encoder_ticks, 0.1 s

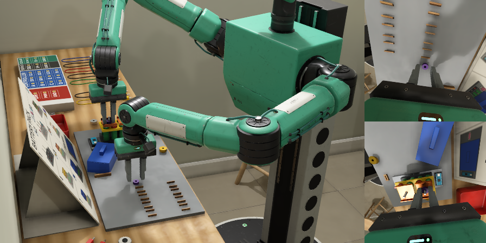R joints -52 138 43 112 111 -64 -19, 540 -249 949, 0 0 -100, 95 -31 0, 16. L joints 89 16 -95 89 -91 85 -35, 592 -3 886, 0 0 -100, 95 -31 0, 28. Torso joints 577. Camera 1294 1138 1767, -53 -71 -46, -81 59 3
1462,3622,2536,3319,3312,1324,1832,16,3064,2234,967,3061,1016,3012,1647,28,577

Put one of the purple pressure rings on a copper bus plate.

1461,3622,2537,3317,3313,1323,1831,26,3064,2234,967,3061,1016,3012,1647,28,577
